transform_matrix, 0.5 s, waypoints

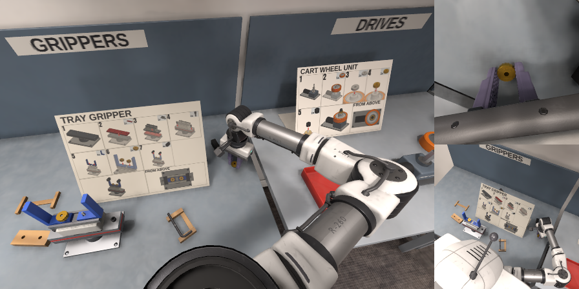R 704 -105 15, 0 0 -100, 62 78 0, 25. Base. Camera 249 -5 625, 67 -5 -74, -7 -100 0
matrix: -0.784 0.621 -0.001 0.704 0.621 0.784 -0.002 -0.105 0.000 -0.002 -1.000 0.015; gripper: 0.025
base: 0.000 0.000 0.000

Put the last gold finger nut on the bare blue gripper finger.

matrix: -0.789 0.614 -0.001 0.704 0.614 0.789 -0.002 -0.105 -0.001 -0.002 -1.000 0.028; gripper: 0.000
